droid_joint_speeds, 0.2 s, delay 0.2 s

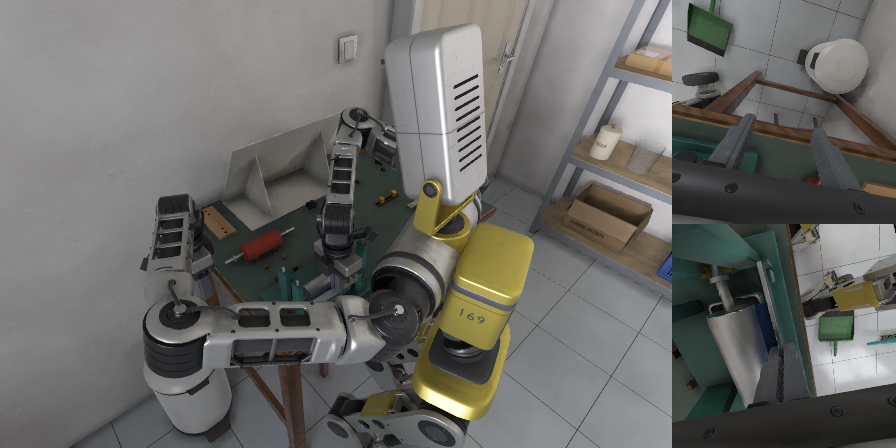R joints 105 3 -98 120 101 -77 -137, 233 43 94, -1 -1 -100, -95 30 1, 3. L joints 109 46 -106 93 -77 86 -62, 481 231 141, 1 0 -100, 96 -30 1, 60. Torso joints 338. Base. Camera -56 574 805, 37 -66 -65, -86 -50 2

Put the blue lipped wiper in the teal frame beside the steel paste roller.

[-0.01, -0.03, -0.02, -0.03, 0.01, -0.02, -0.01, 1.00, 0.00, 0.00, 0.00, 0.00, 0.00, 0.00, 0.00, 0.45, 0.000, 0.000, 0.000, 0.00]
